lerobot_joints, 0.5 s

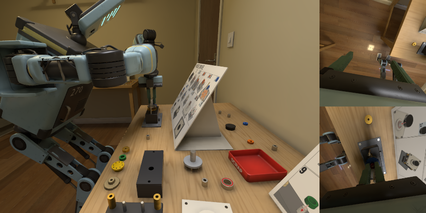R joints 122 20 -85 101 -90 95 -10, 485 -42 98, 0 0 -100, 100 0 0, 13. L joints 136 66 -74 109 105 -114 47, 447 363 248, 0 0 -100, 0 -100 0, 110. Torso joints 309. Base. Camera 570 -757 297, -6 95 -30, 100 5 -5
{"right_j1.pos": 122.3, "right_j2.pos": 20.3, "right_j3.pos": -84.6, "right_j4.pos": 100.6, "right_j5.pos": -90.4, "right_j6.pos": 94.8, "right_j7.pos": -9.6, "right_grip.pos": 12, "left_j1.pos": 135.7, "left_j2.pos": 66.2, "left_j3.pos": -74.0, "left_j4.pos": 108.9, "left_j5.pos": 104.6, "left_j6.pos": -113.8, "left_j7.pos": 46.6, "left_grip.pos": 100, "t1.pos": 308.6, "forward.pos": 0.0, "left.pos": 0.0, "turn_left.pos": 0.0}

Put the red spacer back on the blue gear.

{"right_j1.pos": 122.3, "right_j2.pos": 20.3, "right_j3.pos": -84.6, "right_j4.pos": 100.4, "right_j5.pos": -90.2, "right_j6.pos": 94.9, "right_j7.pos": -9.8, "right_grip.pos": 25, "left_j1.pos": 135.7, "left_j2.pos": 66.2, "left_j3.pos": -74.0, "left_j4.pos": 108.9, "left_j5.pos": 104.6, "left_j6.pos": -113.8, "left_j7.pos": 46.6, "left_grip.pos": 100, "t1.pos": 308.5, "forward.pos": 0.0, "left.pos": 0.0, "turn_left.pos": 0.0}
